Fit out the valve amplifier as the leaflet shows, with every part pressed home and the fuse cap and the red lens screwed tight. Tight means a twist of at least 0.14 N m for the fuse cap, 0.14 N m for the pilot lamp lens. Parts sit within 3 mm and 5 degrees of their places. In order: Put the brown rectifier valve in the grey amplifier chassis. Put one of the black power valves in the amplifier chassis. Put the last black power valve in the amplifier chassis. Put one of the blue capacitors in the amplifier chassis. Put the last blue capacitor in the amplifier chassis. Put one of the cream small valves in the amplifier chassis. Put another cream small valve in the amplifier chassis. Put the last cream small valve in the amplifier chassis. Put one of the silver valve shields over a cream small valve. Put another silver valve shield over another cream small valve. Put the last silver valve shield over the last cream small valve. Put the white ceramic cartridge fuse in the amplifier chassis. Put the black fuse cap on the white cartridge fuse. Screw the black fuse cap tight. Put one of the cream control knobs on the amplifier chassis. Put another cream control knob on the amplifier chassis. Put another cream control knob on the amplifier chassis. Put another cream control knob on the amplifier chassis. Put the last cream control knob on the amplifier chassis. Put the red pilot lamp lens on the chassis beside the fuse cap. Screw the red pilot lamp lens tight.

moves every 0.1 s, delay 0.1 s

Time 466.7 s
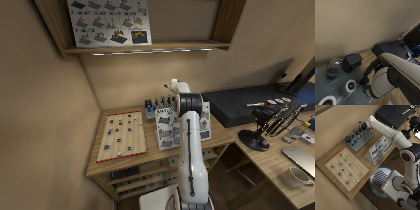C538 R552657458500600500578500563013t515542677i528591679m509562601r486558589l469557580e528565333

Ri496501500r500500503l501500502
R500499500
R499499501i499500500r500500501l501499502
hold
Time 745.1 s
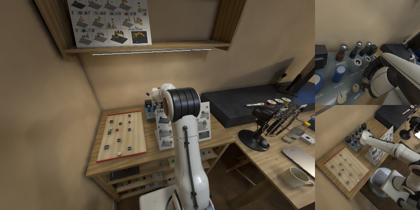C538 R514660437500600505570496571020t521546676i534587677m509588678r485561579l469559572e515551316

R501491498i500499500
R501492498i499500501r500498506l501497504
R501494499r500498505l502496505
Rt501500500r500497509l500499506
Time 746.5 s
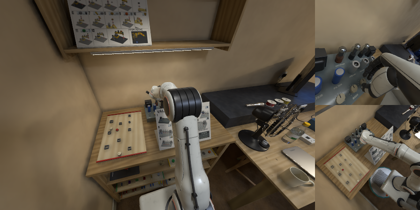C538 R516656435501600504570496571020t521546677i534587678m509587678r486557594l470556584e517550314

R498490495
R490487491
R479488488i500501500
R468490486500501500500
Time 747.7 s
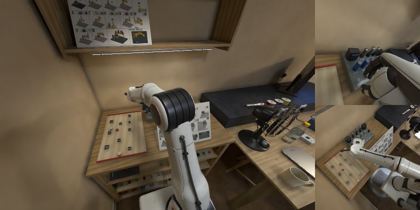C538 R477649420501600506560495580031t521541677i534593678m509592678r486557594l470556584e508546303

R458504485500485501500
R458503485500485501500
R459503485500486501500
R463503487500486501500
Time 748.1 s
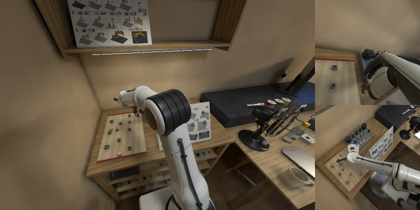C538 R461650414500600505544495590031t521541677i534593678m509592678r486557594l470556584e504546301

R468504488499484501500
R474503491499484502500
R477503493500484502500
R479502493500484501500
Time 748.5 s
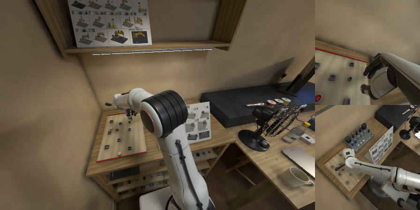C538 R446652409499600504523496597031t521541677i534593678m509592678r486557594l470556584e502546299

R479503492500484501500
R479503493500485502500
R479503493500485502500
R478502492500484501500
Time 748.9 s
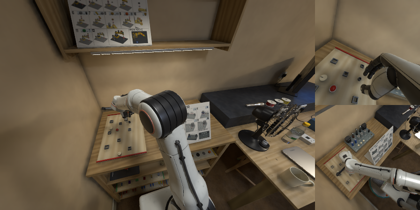C538 R434654406497600503497496600031t521541677i534593678m509592678r486557594l470556584e501546299

R477502492500484501500
R477502493500484501500
R478503493500484501500
R479503492500484501500
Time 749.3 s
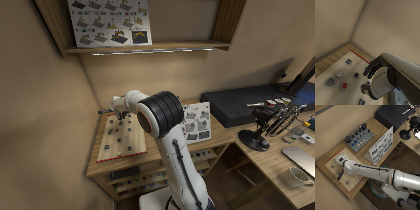C538 R424656403497600502473497596031t521541677i534593678m509592678r486557594l470556584e500547300

R479502492500484502500
R479503493500485502500
R479504494500485501500
R478504494500484501500
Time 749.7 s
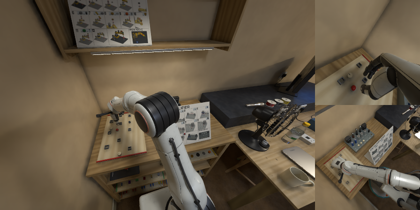C538 R415658400496600502453497588031t521541677i534593678m509592678r486557594l470556584e498549302

R478504494500484501500
R479504494500484502500
R480504495499485502500
R483506496499487502500
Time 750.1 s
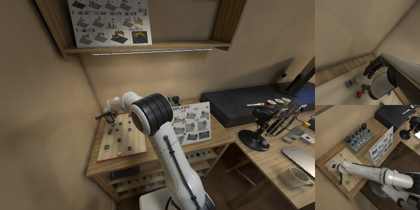C538 R405660397496600501434497575031t521541677i534593678m509592678r486557594l470556584e494552305

R487509497500491502500
R494511498500495501500
R499509499
R502505500
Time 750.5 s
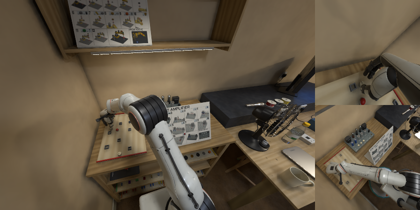C538 R399665395496600500423497564031t521541677i534593678m509592678r486557594l470556584e491556309

hold
hold
hold
hold
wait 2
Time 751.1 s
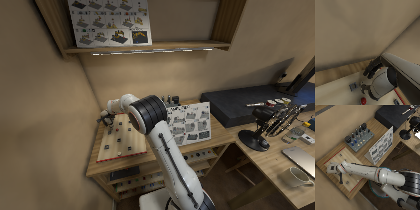C538 R399666395495600500424497564031t521541677i534593678m509592678r486557594l470556584e491556309

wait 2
R502500500
R502501500500499501500
R502504500500497501500
R502506500501497500500
R502509500501497500500
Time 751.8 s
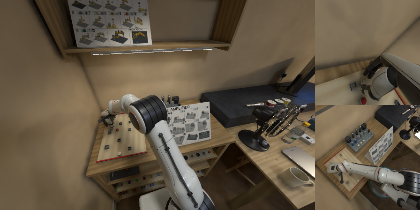C538 R399667396495600500422496562031t521541677i534593678m509592678r486557594l470556584e491556310

R502510499
R502510500500499500500
R502507500
R502504500
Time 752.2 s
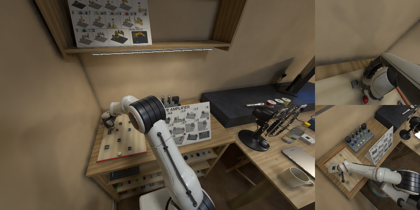C538 R400672396495600500420496560031t521541677i534593678m509592678r486557594l470556584e490558311

R501502499
hold
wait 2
Rt500505500i500495500m500495500
hold
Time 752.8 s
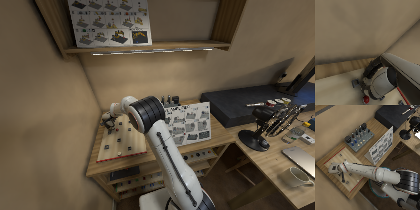C538 R400673396495600500420496560031t521541677i534593678m509592678r486557594l470556584e490559312

Rt500505500i500494500m500495500
Rt500504500i500494500m500495500
Rt500504500i500494500m500495500
Rt500499500i500499500m500495500
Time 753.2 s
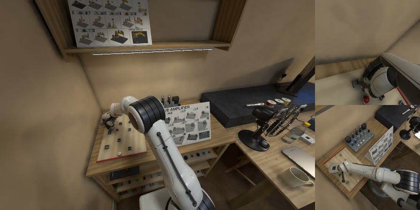C538 R400673396495600500420496560020t521546677i534587678m509587678r486557594l470556584e490559312

Rt500504499i500498499m500499499r500500499
Rt501507498i499498499r500500496l500500497
Rt501506498l500500496
Rt500506499i499497499m500498499r500500496
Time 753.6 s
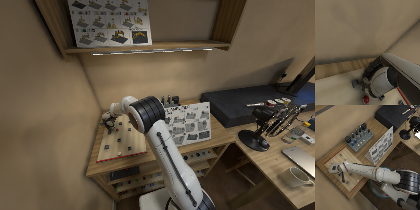C538 R400673396495600500420496560018t521546677i534585678m509585678r486557593l470556584e490559312

Rt500505499m500497499r500501496l501501497
hold
hold
Rt501511497i499494498m500495498r500501499l500500499
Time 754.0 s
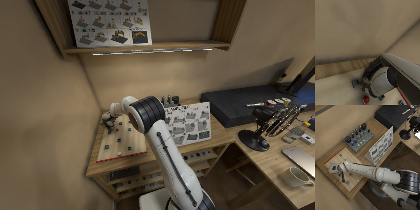C538 R400673396495600500420496560017t521546677i534585678m509585678r486558587l470557579e490559312

R501497499t502520494i499490497m499491496r500501498l500500498
R501495500t503528490i498486495m499487494r500501497l500501497
R501493500t503528490r500501496l500501497
R501490500i497486495m499487494r500501496l500501497
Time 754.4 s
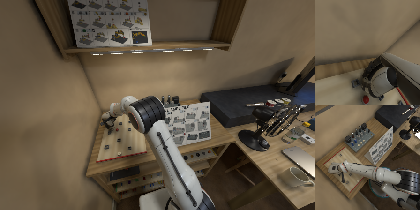C538 R400672396495600500420496560015t521548676i534584678m509584677r486559585l470557576e490558312

R502488500t504528490i497485495m499486494r500501496l500501497
R506486501500503500500r499501497
R512486503499507500500t504529489r499502498l500501498
R517486504500511501500t504531488i496484494m500486494
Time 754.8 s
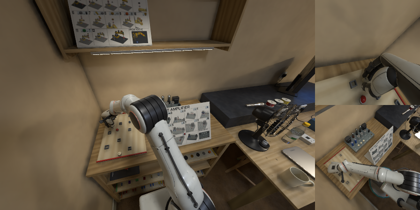C538 R401668396495600500421496561014t521548676i534584678m508584677r486560581l469559573e491557310

R521488505500514500500
R523488506500515499500
R523489507500516499500
R523491507500516499500
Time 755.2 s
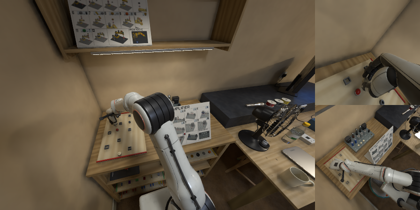C538 R409663399494600501435496576014t521549676i534584678m509584678r485561580l469559572e495552306

R523492506500516499500
R523494505500515499500
R522494505501515499500
R523495506500516499500
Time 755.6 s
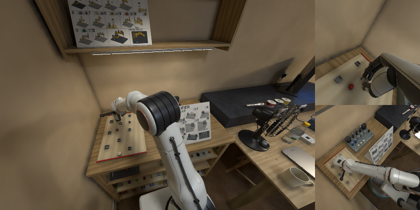C538 R419660402494600501457496590014t521549676i533584678m509584678r485561580l469559572e499549303

R523495506500516499500
R524495506500515499500
R523495506501515499500
R523494506501516499500
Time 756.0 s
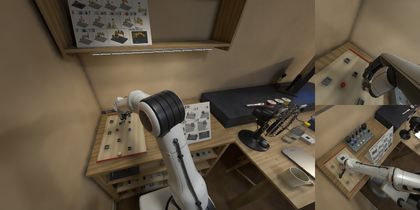C538 R429658405494600502479496598014t521549676i533584678m509584678r485561580l469559572e501547301

R522495506500516498500
R523496506500515498500
R524496505500515499500
R524496505500516499500
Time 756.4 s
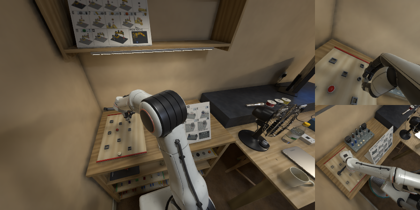C538 R438656408496600504502496600014t521549676i533584678m509584678r485561580l469559572e502546300

R524496505500516499500
R525496506500515499500
R528495508500515499500
R534494510500515499500
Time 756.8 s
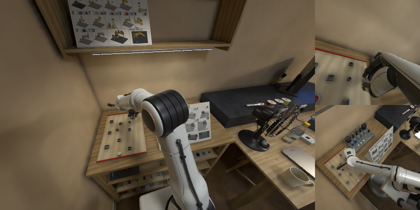C538 R449654411497600505526496597014t521549676i533584678m509584678r485561580l469559572e503546300

R539494511500514499500
R543493512500514499500
R543493512500515499500
R542493513500515499500
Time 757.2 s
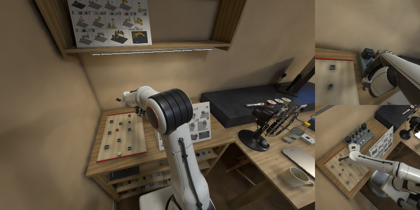C538 R463652416498600505544496590014t521549676i533584678m509584678r485561580l469559572e506546301

R542493513500514499500t505531489i497483494
R543493513500512499500
R544495512500509499500
R544497512500505499500
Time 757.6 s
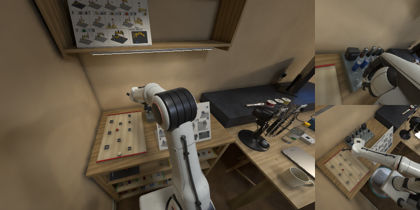C538 R484649422499600505562496578014t521549676i534584678m509584678r485561580l469559572e509546304

R544499512
R544500511
R544499511501499500500
R544499512501499500500
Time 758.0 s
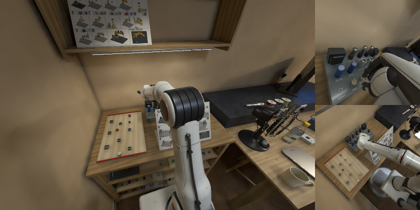C538 R500649427500600505564497576014t521549676i534584678m509584678r485561580l469559572e514546305

R543501513501498500500
R541505514501497499500
R539508515500496499500
R530512514
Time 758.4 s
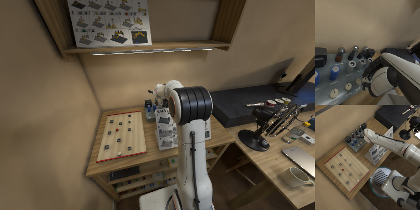C538 R517650434499600505562497578014t521549676i534584678m509584678r485561580l469559572e519546308

R521516512501498500500
R509515507
R502511502
R499505500
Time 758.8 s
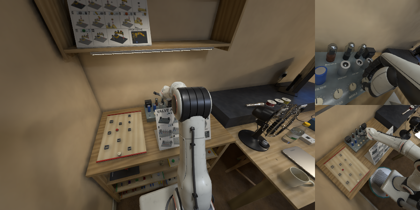C538 R527657439499600504559497581014t521549676i534584678m509584678r485561580l469559572e522549314

hold
R500499499
hold
hold
hold
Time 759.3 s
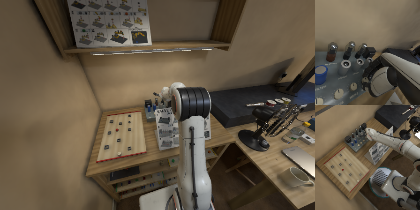C538 R527658439499600505559496581014t521549676i534584678m509584678r485561580l469559572e522549314

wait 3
R500500499i497482493
hold
R500499499
hold
hold
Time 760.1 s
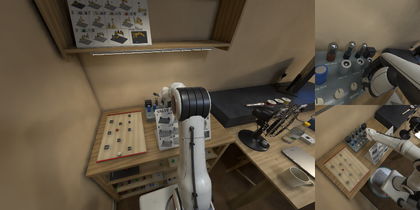C538 R527659439499600505559496581014t521549676i535583678m509584678r485561580l469559572e521549314

R500499499500502500500
R500499499500503500500
R499499499500503500500
R499500499500502500500
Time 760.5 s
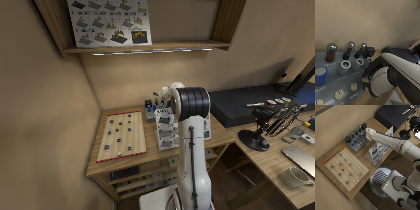C538 R527658439499600505561496579014t521549676i535583678m509584678r485561580l469559572e521550314

hold
R500500499
R500500499
R500501498
Rt506530488i495482493
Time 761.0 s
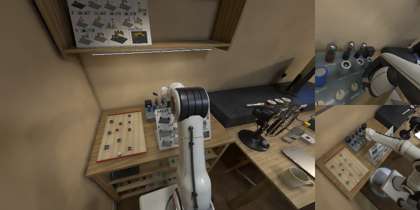C538 R526659439499600505562496578014t521549676i535583678m509584678r485561580l469559572e521550315

R501500499
R501501499
hold
R500501499
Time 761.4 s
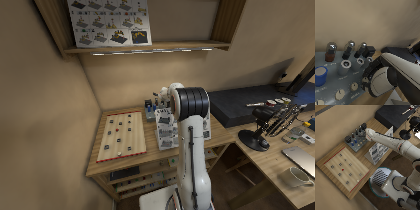C538 R526659439499600505562496578014t522549676i534584678m509584677r485561580l469559572e521550315

R500502499
R500502499
R500501499
R500501499
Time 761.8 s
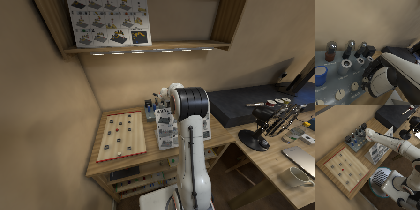C538 R528660438499600505562496578014t522549676i534584678m509584677r485561580l469559572e522550314

R500501499
R500501499
hold
R500501499
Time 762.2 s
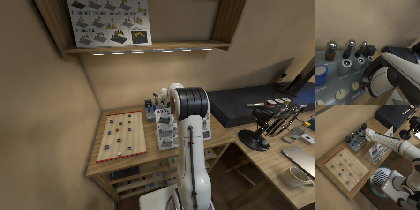C538 R526661439499600505562496578014t522549676i534584678m509584677r485561580l469559572e521550316

hold
R500501499
R500502499
Rt504530489
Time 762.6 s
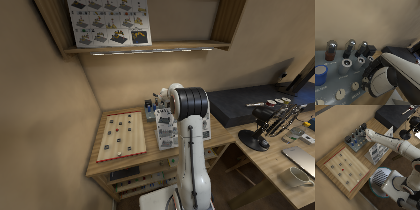C538 R526661439499600505562496578014t522549676i534584678m509584677r485561580l469559572e521551316

R500502499
hold
hold
hold
R500501498
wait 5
R500500499
hold
hold
hold
hold
Rt503531488
hold
hold
hold
R500499499
hold
hold
hold
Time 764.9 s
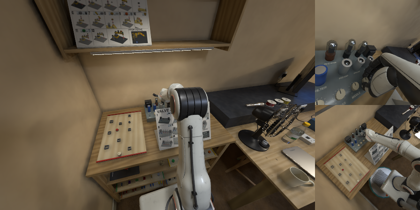C538 R528662438499600505562496578014t522549676i534584678m509584677r485561580l469559572e522551315

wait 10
R500498499
hold
hold
hold
hold
hold
Rt501516495i498490497m500493497
R500498499500501500500t500501500i500499500m500499500
Rt500499500i500501500m500501500
R500498498500501500500t500499500i500502500m500501500
R500496498500502500500t500499499m500501499
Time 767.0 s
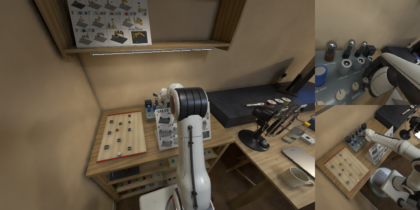C538 R526661439499600505563496577018t521546677i534586679m509585678r485561580l469559572e521551316

R500494499
R500492499500501500500i499499499m500500499
R500492498500501500500
R501491498i500501499r500499502l500499502
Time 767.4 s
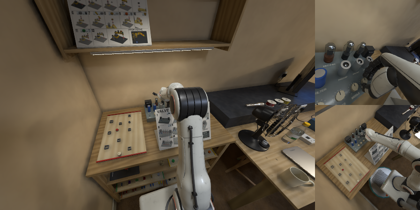C538 R526659439500600505565496576019t521546676i533586678m509586677r485561580l469559572e520550315

R501490499i500501500l501498505
Rt500500501m500501501r500497508l502496506
Rr500498505l501498507
hold
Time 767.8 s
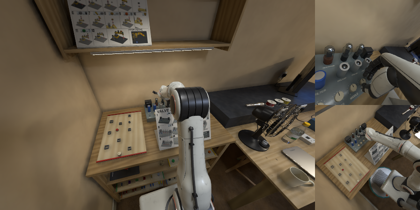C538 R526656439500600505565496576020t521546676i533587678m509587678r486558585l470556578e521549314

Rr500500503l500500505
R500498499t500497500i500503500m500503500l501500503
R500494498t500495500i500505500m500505500r500500503
R498491496t500495500r500500503l501500502
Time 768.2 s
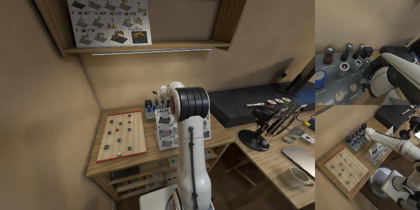C538 R526656439500600505565496576023t521544677i533589678m509589678r486558589l470556583e521549314

R490489492500501500500r500500503
R480489489r500500503
R469490487r500499502
R462493485500501499500
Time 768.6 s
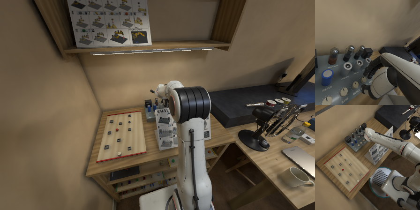C538 R520652436500600506566496575030t521541677i533592678m509592678r486558593l470556585e519547311

R459494485
R458494485499501500500
R459494485499501501500
R459494485
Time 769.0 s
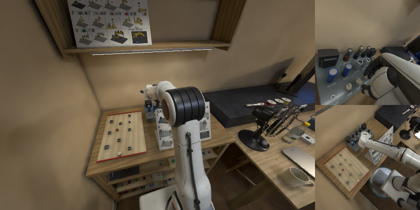C538 R506649429501600506567495574031t521540677i533592678m509592678r486557594l470556585e515546306

R459496484499499500500
R459498484499496500500
R459501483499493501500
R460502481499492501500
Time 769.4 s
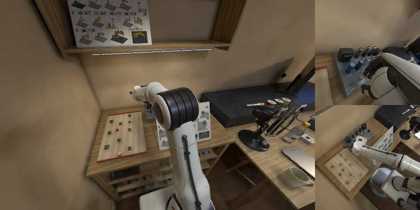C538 R486648422501600506565495576031t521540677i533592678m509592678r486557594l470556585e510546304

R460502481500491501500
R461501481500491501500
R461502481499491501500
R462502481499491501500
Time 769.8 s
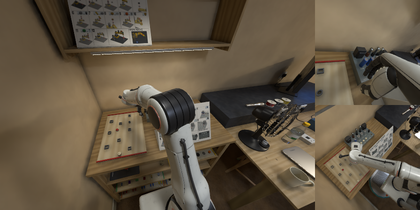C538 R468649414500600506554495584031t521540677i533592678m509592678r486557594l470556585e506545300

R462503481499490501500
R464502480500490501500
R471502480500488501500
R479502480500487501500
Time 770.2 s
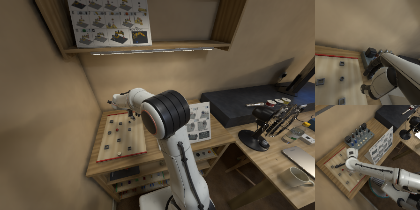C538 R451651406499600505541495591031t521540677i533592678m509592678r486557594l470556585e503545297

R485501481499486501500
R487501481499485501500
R488502481500484501500
R488502481500484501500
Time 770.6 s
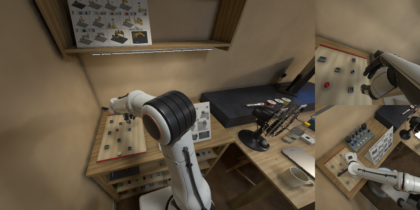C538 R444652398498600505521496598031t521540677i533592678m509592678r486557594l470556585e504543293

R488502480500484501500
R488502481500485501500
R488502481499485501500
R487502481499485501500
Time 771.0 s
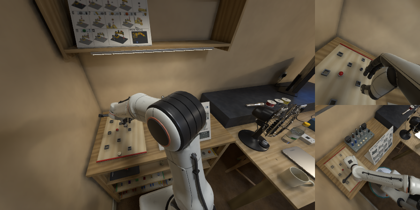C538 R438653389497600504497495600031t521540677i533592678m509592678r486557594l470556585e507541288

R487502481500485500500
R488502481500485500500
R489502481499485501500
R491502481499484501500
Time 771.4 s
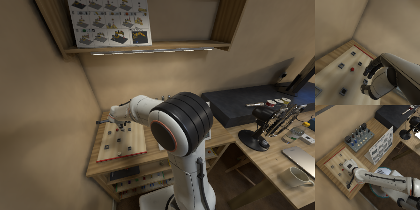C538 R432655381497600504475496597031t521540677i533592678m509592678r486557594l470556585e509539285

R495502481499484501500
R499502481499485501500
R501502481499485501500
R502502482500485501500
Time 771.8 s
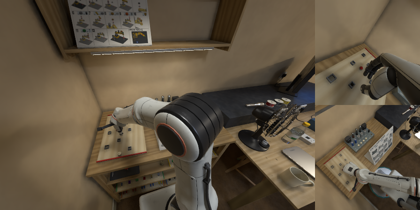C538 R430656373496600502453496588031t521540677i533592678m509592678r486557594l470556585e512538282

R502502484500487501500
R501501485499488501500
R501501485499488500500
R501501486499489500500
